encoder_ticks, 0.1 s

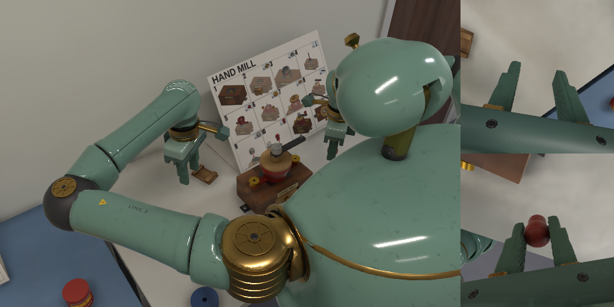R joints 92 46 -86 126 122 -112 72, 392 -169 947, 0 0 -100, 70 -71 0, 26. L joints 99 49 -84 115 133 -118 -34, 444 206 1003, 0 0 -100, -63 77 0, 39. Torso joints 296. Base. Camera -238 424 1731, 66 -31 -69, -45 -89 -2
3091,2577,1073,3486,3434,772,2863,26,3178,2601,1098,3356,3563,700,1661,39,296,0,0,2048

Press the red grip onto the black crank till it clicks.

3172,2519,1077,3408,3527,742,2867,0,3178,2601,1098,3357,3563,700,1661,39,296,0,0,2048
